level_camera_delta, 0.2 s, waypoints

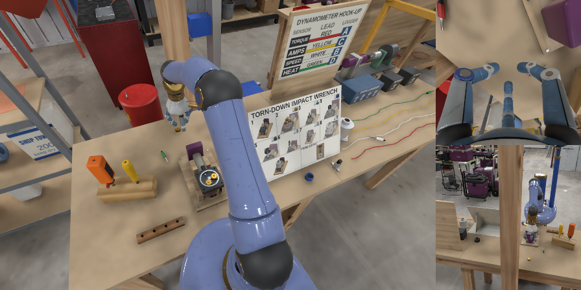R -155 612 627, -2 100 5, -64 3 -77, 37, tips 0 -26 146, 23 13 147, -23 13 146. Base. Camera 733, 0 77 64, 100 0 0

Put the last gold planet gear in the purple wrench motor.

R477537546503494501501t500500500i500500500m501499500 B500500500
